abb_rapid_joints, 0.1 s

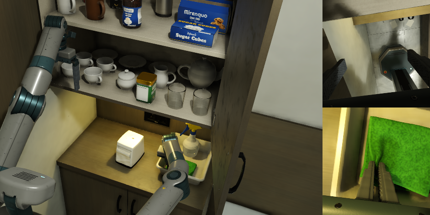R joints 92 17 -108 47 -85 64 30, 876 -214 31, 29 0 -96, 0 -100 0, 8. L joints 146 -12 138 40 -146 -115 -17, 623 239 584, 0 0 -100, 0 -100 0, 128. Torso joints 726. Camera -364 -516 1313, 78 24 -57, 34 -94 7
T_ROB_R: MoveAbsJ [91.7,17.5,-108.1,46.5,-85.1,63.5,30.0], vmax, fine, tool0;
T_ROB_R: g_MoveTo 8.3;
T_ROB_L: MoveAbsJ [145.6,-12.0,137.6,39.8,-145.8,-115.0,-16.9], vmax, fine, tool0;
T_ROB_L: g_MoveTo 128.0;
Set_torso [725.6];

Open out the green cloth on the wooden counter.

T_ROB_R: MoveAbsJ [93.6,17.9,-108.9,49.3,-86.0,64.8,32.2], vmax, fine, tool0;
T_ROB_R: g_MoveTo 6.9;
T_ROB_L: MoveAbsJ [146.3,-14.4,136.8,49.9,-143.5,-109.2,-20.8], vmax, fine, tool0;
